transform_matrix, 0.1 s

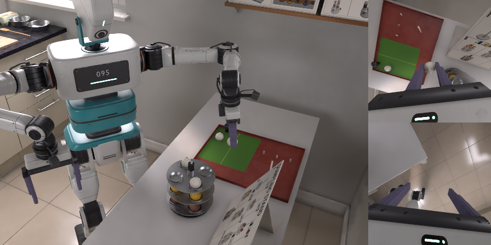R 408 -251 938, 0 0 -100, 1 -100 0, 128. L 473 386 994, 6 13 -99, 89 -46 0, 38. Base. Camera 1292 -236 1758, -74 37 -56, 44 90 2
right matrix: 1.000 0.008 -0.002 0.408 0.008 -1.000 0.000 -0.251 -0.002 0.000 -1.000 0.938; gripper: 0.128
left matrix: 0.458 0.887 0.061 0.473 0.878 -0.462 0.126 0.386 0.140 -0.004 -0.990 0.994; gripper: 0.038
base: 0.000 0.000 0.000

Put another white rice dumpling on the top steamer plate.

right matrix: 1.000 0.008 -0.002 0.408 0.008 -1.000 0.001 -0.251 -0.002 -0.001 -1.000 0.938
left matrix: 0.367 0.929 0.050 0.486 0.920 -0.371 0.129 0.338 0.138 -0.001 -0.990 1.002; gripper: 0.037
